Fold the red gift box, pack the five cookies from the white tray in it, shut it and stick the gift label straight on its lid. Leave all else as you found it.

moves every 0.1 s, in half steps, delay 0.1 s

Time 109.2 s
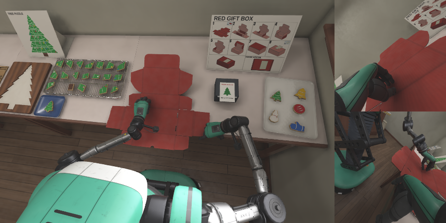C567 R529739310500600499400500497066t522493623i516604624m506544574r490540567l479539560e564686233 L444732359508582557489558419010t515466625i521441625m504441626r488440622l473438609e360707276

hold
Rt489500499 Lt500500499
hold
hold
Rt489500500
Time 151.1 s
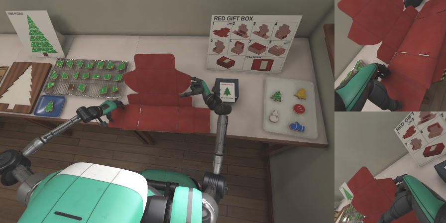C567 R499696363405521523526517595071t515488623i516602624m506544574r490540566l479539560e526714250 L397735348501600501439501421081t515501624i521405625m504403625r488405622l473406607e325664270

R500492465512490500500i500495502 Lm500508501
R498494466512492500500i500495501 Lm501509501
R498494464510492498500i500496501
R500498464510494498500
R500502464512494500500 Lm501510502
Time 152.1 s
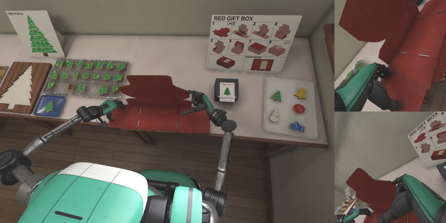C567 R499694341403519515514495599068t515488623i515598626m506544574r490540566l479539560e523720233 L397735348501600501439501421080t515500624i521405625m504404625r488405622l473406607e325664270

R496514464512496498500i500499500 Lt501486501
R496516464512496500500i500499500
R496516464514496500500 Lt500486501m501512501
R496518466514498498500i501500500 Lm501513501
R495518470512498498500 Lt500487501
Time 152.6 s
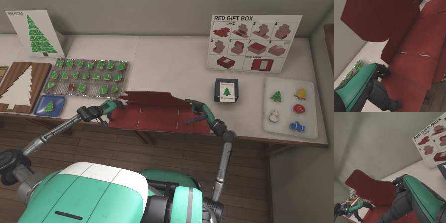C567 R498698330403518515511483598069t515488623i515599625m506544574r490540566l479539560e518721223 L397735348501600501439501421080t515500624i521405625m504404625r488405622l473406607e325664270

R494516479508498499500i500499500
R496510489504500499500
Ri500497500
Ri500497501 Lm501514501
Ri500497501
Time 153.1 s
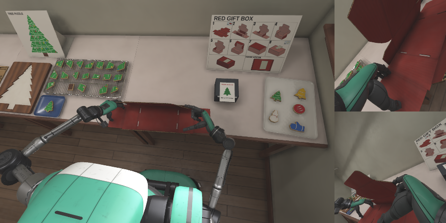C567 R498700326403518516511477597069t515488623i515599625m506544574r490540566l479539560e516722219 L397735348501600501439501421080t515500624i521405625m504404625r488405622l473406607e325664270

Ri500496501 Lt500487501
Ri501496501
Ri501496501 Lt500487501m501514501
R495504507
Lt500488501
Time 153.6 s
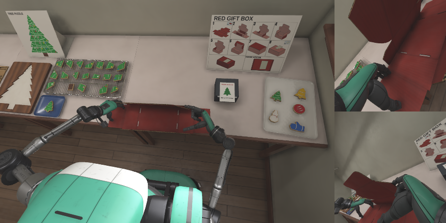C567 R498700326403518516511477597068t515488623i516597626m506544574r490540566l479539560e516722219 L397735348501600501439501421080t515500624i521405625m504405625r488405622l473406607e325664270

L492538491m501515501
R497502505
hold
Lt499488502
Ri499498500
Lt499488501
L492538491
hold
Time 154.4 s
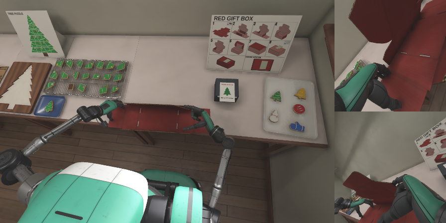C567 R498700326403518515511477597067t515488623i515596626m506544574r490540566l479539560e516722219 L397735348501600501439501421079t515500625i521405625m504406625r488405622l473406607e325665270

Lt499489500
hold
hold
Ri500498501 Lt499489501m501514500
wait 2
Lt499490501
Ri500499500 Lm500511501
hold
Ri499500499
Ri499501500 Lm500510501
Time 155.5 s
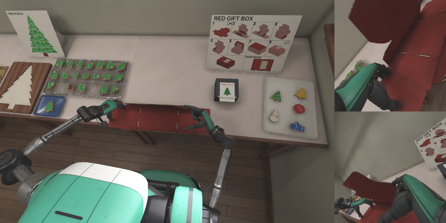C567 R498700326403518515511477597067t515488623i515596626m506544574r490540566l479539560e516722219 L397735348501600501439501421078t515500624i521405625m504408625r488405622l473406607e325665271

hold
Lm501509501
Ri500499500 Lt500491501
hold
Ri501501499 Lm501508501
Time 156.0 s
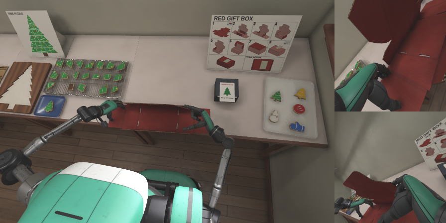C567 R498700326403518515511477597068t515488623i515598626m506544574r490540566l479539560e516722219 L397735348501600501439501421078t515500625i521405625m504407625r488405622l473406607e325665271

hold
Lm500508502
Lt500492501m500507502
R496504501502500500500i500498501e507498493
R495508495504500499500i500496501e511496484 Lm500506502
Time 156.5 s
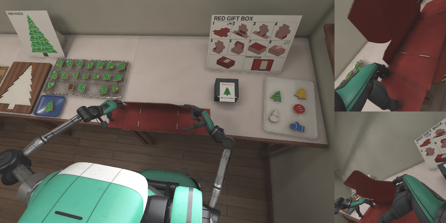C567 R497701326403518516511477597070t515488623i516601625m506544574r490540566l479539560e516722219 L397735348501600501439501421078t515500625i521405625m504407625r488405622l473406607e325665270

R491512485506498499500e509494472
R490516477508498499500i500495501
R492520475510498498500i500496501 Lt500493500m500505501
R492522475510500498500i500496501e496496468
R494524477510500498500i500496501e506492466 Lm500505501
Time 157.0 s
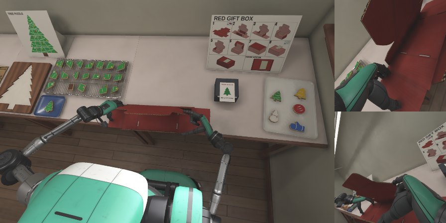C567 R496705320403518516510469595068t515488623i515597626m506544574r490540566l479539560e516720211 L397735348501600501439501421078t515500624i521405625m504407625r488405622l473406607e325664270

R496526478510498498500 Lm500504501
R497526480512498498500 Lt500494501
R497528480512498498500e496494478 Lm501504502
R497528480510498498500e510490476
R497528482510500498500 Lm500503502
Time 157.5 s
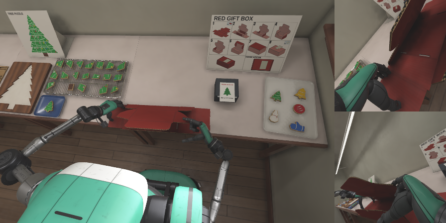C567 R495711314403518517509460591067t515488623i515595626m506544574r490540566l479539560e515719206 L397735348501600501439501421078t515500624i521405625m504407625r488405622l473406607e325664270

R497530484510500498500e501494482 Lm500503502
R495530485510498498500i500499500e511492484
R496524489508498499500 Lt500495501m500502502
R497516494
R498508500502500498500
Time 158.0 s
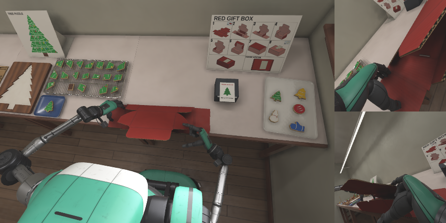C567 R495717309403518518508452587068t515488623i515597626m506544574r490540566l479539560e515718201 L397735348501600501439501421078t515500625i521405625m504407625r488405622l473406607e325664270

hold
Lm500501502
Ri500496501 Lt501496501
hold
hold
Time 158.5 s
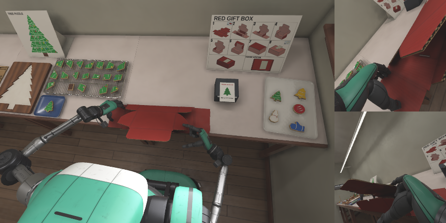C567 R495718309403518519507451587068t515488623i516597626m506544574r490540566l479539560e515718201 L397735348501600501439501421078t515499625i521405625m504407625r488405622l473406607e325664270

Lm500500501
Lt501497500
hold
Lm500499501
Lt501498500m500499502
hold
Ri500498500 Lm500499502
hold
Lm500498502
hold
Ri500497501
hold
Lt501498501m500497502
hold
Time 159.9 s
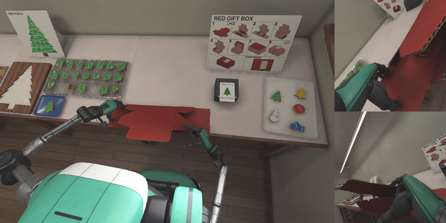C567 R495718309403518519507451587068t515488623i516596626m506544574r490540566l479539560e515718201 L397735348500600501439501421078t515499625i521405625m504407625r488405622l473406607e325664270

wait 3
Ri500498500 Lt501499500
Lm499496501
hold
Lt501500500
Lm499496502
R499494508496500501500
R502486512494500501500i500497501
R503474520490500502500 Lm500495502
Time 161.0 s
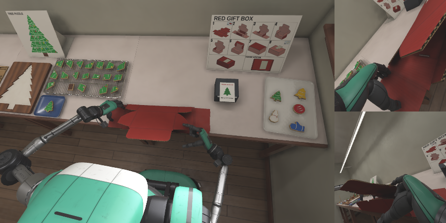C567 R495716309403518518508453588068t515488623i516596626m506544574r490540566l479539560e516718201 L397735348501600501439501421078t515499624i521405625m504407625r488405622l473406607e325664270

R503462530484502503500 Lt502500501
R502458536480502503500
R501458540480502503500 Lm500494501
R502460544482502503500i499500500
R500464547482502503500i500501500
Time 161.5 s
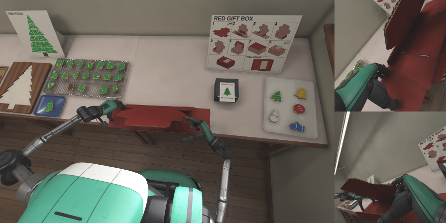C567 R496707317403518516509466594067t515488623i516594627m506544574r490540566l479539560e523717205 L397735348500600501439501421078t515499625i521405625m504406625r488405622l473406607e325664270

R500468549482502503500 Lt502501499m499494501
R503470550482502503500i500501499 Lt502502499
R505474552480502501500i500501499
R503476554480502501500i500505499e549480546 Lt502502500
R502478557482504501500i500508498
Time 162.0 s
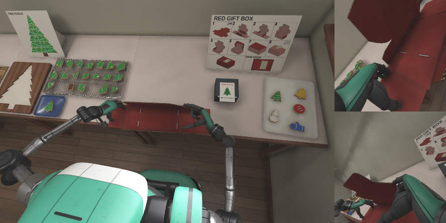C567 R497698329403518514511482598068t515488623i515597626m506544574r490540566l479539560e535714216 L397735348501600501439501421078t515499624i521405625m504406625r488405622l473406607e325664270

R502484559482504501500i500507498 Lt502503500m499493501
R502490559482504503500
R502492559482506503500
R500494559482508501500i500501500
R498496559482508501500
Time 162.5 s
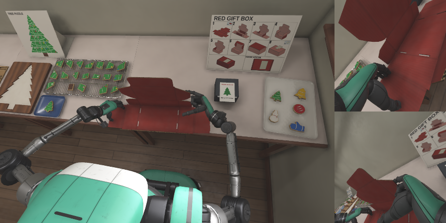C567 R498694345403518515516500599072t515488623i515606623m506544574r490540566l479539560e544709232 L397735348500600501439501421078t515499624i521405625m504406625r488405622l473406607e325664270

R498502559484508501500
R498506561484508501500
R497510562484510501500 Lt502502500
R496512560484512501500 Lm499492502
R496518558484516499500
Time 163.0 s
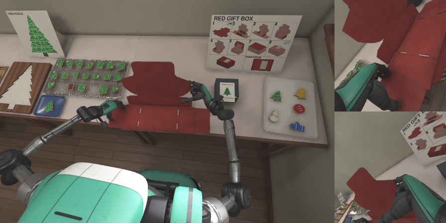C567 R498695360404519520523515596072t515488623i515606624m506544574r490540566l479539560e544705245 L397735348500600501439501421078t515499624i521405625m504406625r488405622l473406607e325664270

R495522556483518497500 Lt502502501
R493524552485518496500m500500501
R491524550485518495500
R491524542485516495500 Lt503503500m500491501
R489520532489512496500i500498501
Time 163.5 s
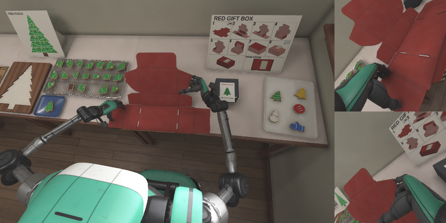C567 R498700372409525532538526589073t515488623i515607623m506543574r490540566l479539560e542703253 L397735348500600501439501421078t515499625i521405625m504407626r488405622l473406607e325664270

R489516520493508497500 Lt503503499
hold
Ri500496501 Lt502504499
Ri500495502 Lm499490500
hold
R499504504
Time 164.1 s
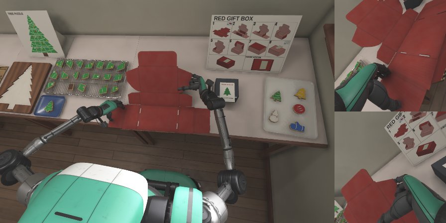C567 R498702375410527535542528586073t515487623i515607623m506543574r490540566l479539560e541703255 L397735348500600501439501421078t515499624i521405625m504406625r488405622l473406607e325664270

R511502504i500495502 Lt503504500m500490501
R527502503498498500500 Lt503505500
R539504503498498500500i500499500 Lm499489501
R535506500495494495500i500502499
R519506495492492487500i500503499 Lt502506499
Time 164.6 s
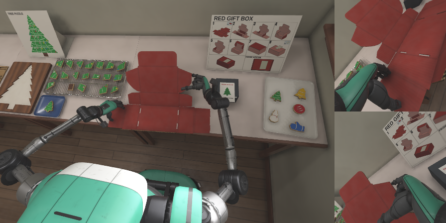C567 R504702375410527533541529587070t515488623i515601625m506544575r490540566l479539560e544701255 L397735348500600501439501421078t515499625i521405625m504406625r488405622l473406607e325664270

R508508488487488482500
R504508485484486478500 Lt502507499
R503512481482486477500i500502499
R502512477482486477500 Lt502507499
R502516477481486475500 Lt502507499
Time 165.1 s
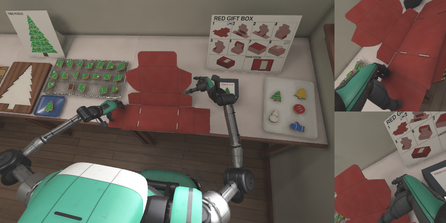C567 R507704369413546519537533587071t515488623i515603624m506544575r490540566l479539560e549695257 L397735348500600501439501421078t515500625i521405625m504406625r488405622l473406607e325664270

R500516478481484475500
R499516480480484477500
R497518482480484477500 Lt502508499m499488501
R499520484481486475500
R499524484481486475500
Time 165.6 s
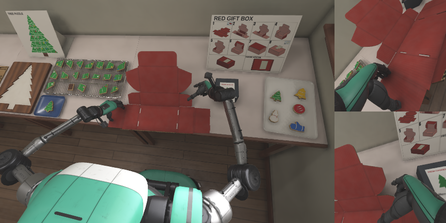C567 R507709362424565498533540585070t515488623i515601625m506544575r490540566l479539560e551690261 L397735348500600501439501421078t515500624i521405625m504406625r488405622l473406607e325664270

R497528484482486477500
R495532485482484477500
R492534487481484475500 Lt502507499
R491534493481486475500 Lm499487501
R488536502484490480500
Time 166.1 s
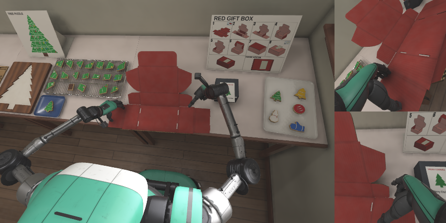C567 R507717356442578477531547582070t515488623i515601625m506544575r490540566l479539560e548687267 L397735348501600501439501421081t516502624i521405625m504406625r488405622l473406607e325664270

R485538509492494489500 Lt501505499
R475534510 Lt501504499
R465520506 Lt501503499
R463508496500498502500 Lt500502500
R469498487503498506500 Lt500501500
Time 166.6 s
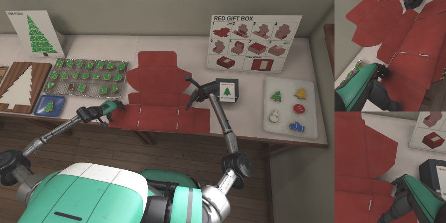C567 R502724356448581471531549581070t515488623i515601625m506544575r490540566l479539560e545689269 L397735348501600502439502421083t516504624i521405625m504406625r488405622l473406607e325664270

R484492478506496511500i500505498e523506470
R496488468509494517500i500505498 Lt501500500
R502490463512492522500i500505498m500500499 Lt500499500
R506496462515490526500
R506502462517492526500i500505498 Lt500498501
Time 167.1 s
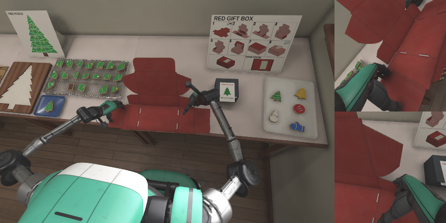C567 R499721347439575475521545587071t515488623i515604624m506544574r490540566l479539560e552691257 L397735347501600502439502421083t515503624i521405625m504405625r488405622l473406607e325664270

R504504465519492525500
R496504468519492525500i500505498 Lt500498501
R489504473519492525500 Lt500498500
R481502483520494521500i501503499 Lt500497500
R472498491519494517500i501501500
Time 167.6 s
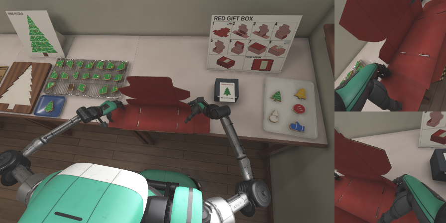C567 R499721339426565482507533594073t515488623i515608623m506544574r490540566l479539560e557693243 L397735347501600501439502421082t515503624i521405625m504405625r488405622l473406607e325664270

R468496502515494516500 Lt500496501m499489501
R463496510512492512500i501497501m500500501
R460498517508494511500i501496502 Lt500496501m500490501
R459500521506496509500i502495502 Lt500495501
R465502522501496506500i502495502
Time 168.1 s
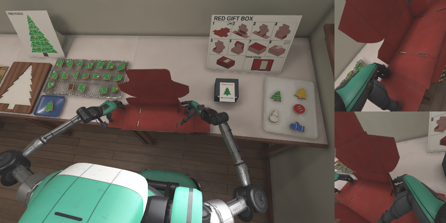C567 R490719339419557488498519598074t515488623i514609622m506543574r490540566l479539560e553699241 L397735347501600501439502421082t515503624i521405625m504405625r488405622l473406607e325664270

R473502521501496504500i503495502 Lm500491501
R482502515i503496502 Lt500494500
R492504510498498500500i502498501
hold
Ri501500500 Lt499494501m500492501
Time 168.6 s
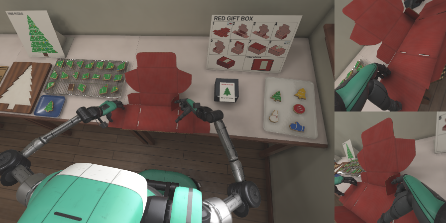C567 R486718341417555487496518598071t515488623i516603625m506543574r490540566l479539560e551700244 L397735347501600501439502421082t515502624i521405625m504404625r488405622l473406607e325664270

Lt499493501
Ri500502500 Lm500493501
hold
R499504508
Ri499501499 Lt499492501m500494501
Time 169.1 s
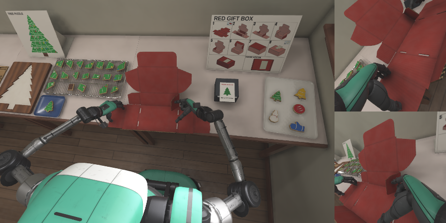C567 R486718341417555487496518598071t515488623i516604625m506543574r490540566l479539560e551700244 L397735347501600501439501421082t515502624i521405625m504404625r488405622l473406607e325664270

Ri499503499
Lm499495502
Ri499505498 Lt499491501
hold
Lm500495502
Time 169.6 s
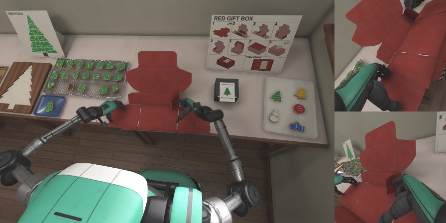C567 R486718342417555487496518598072t515488623i515605624m506543574r490540566l479539560e551700244 L397735347501600501439501421082t515502624i521405625m504404625r488405622l473406607e325664270

R499504506 Lt499490501m500496502
R500504500500500500500i500503499 Lt499490502
R503502491 Lt499489502
R516500485502502502500 Lm500496502
R534502488503502504500i501501500
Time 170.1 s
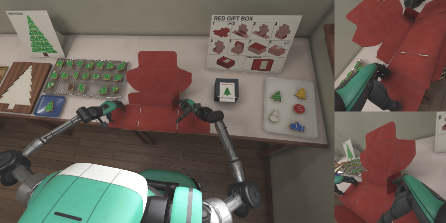C567 R487718340417555487496517598073t515488623i515608623m506543574r490540566l479539560e552700241 L397735347501600501439501421082t515502625i521405625m504404625r488405622l473406607e325664270

R552504495503500504500i501500500 Lm500497502
R560508504503500504500i500499501 Lt499489501
R553510503503500504500i500498501
R539510491 Lt499488500m500498502
R530510474500500502500
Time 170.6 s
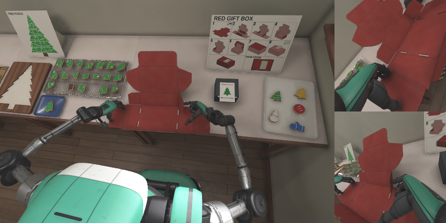C567 R500719337415552490497514599072t515488623i515606623m506543574r490540566l479539560e555698235 L397735347501600501439501421082t515502625i521405625m504404625r488405622l473406607e325664270

R525508455500500502500
R521508444502500502500 Lt498487501
R516508440e519476434 Lm500499502
R514508443500500502500
R513510445501498504500 Lt499486501
